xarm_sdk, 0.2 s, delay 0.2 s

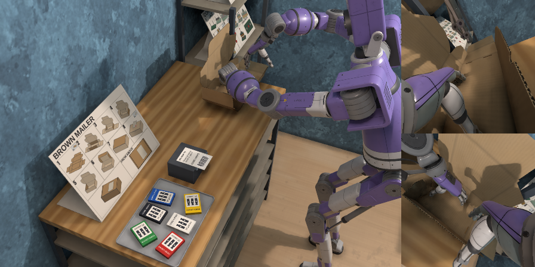R 513 -228 942, -28 -1 -96, 96 4 -28, 96, tips 15 -12 123, 21 105 124, 4 106 126, -12 107 122. L 613 -115 829, 1 -2 -100, -43 90 -2, 96, tips 14 22 117, 21 -116 118, 5 -116 119, -13 -118 115. Base. Camera 66 1389 2067, 30 -66 -68, -91 -41 0
right.set_servo_cartesian([512.8, -227.8, 941.6, -164.0, 0.0, 92.6])
right.set_gripper_position(850)
right.move_thumb(14.9, -12.4, 122.9)
right.move_index(21.3, 105.5, 124.3)
right.move_middle(3.8, 106.4, 125.7)
right.move_ring(-12.3, 107.1, 121.8)
left.set_servo_cartesian([613.5, -115.4, 829.2, -178.9, 0.1, -154.3])
left.set_gripper_position(850)
left.move_thumb(14.2, 22.4, 117.2)
left.move_index(20.9, -116.1, 118.3)
left.move_middle(5.2, -116.4, 118.9)
left.move_ring(-12.8, -117.9, 115.0)
base.move(0.0, 0.0, 0.0)

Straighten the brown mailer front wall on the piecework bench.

right.set_servo_cartesian([515.6, -227.3, 927.4, -162.6, 0.0, 92.6])
right.move_thumb(15.1, -11.7, 123.8)
right.move_index(21.2, 105.4, 123.7)
right.move_middle(3.9, 105.8, 125.6)
right.move_ring(-12.2, 106.2, 121.7)
left.set_servo_cartesian([614.1, -113.1, 823.2, -180.0, -0.2, -153.5])
left.move_thumb(16.1, 23.4, 117.3)
left.move_index(20.9, -116.3, 118.2)
left.move_middle(5.5, -111.9, 121.4)
left.move_ring(-17.8, -120.9, 114.0)
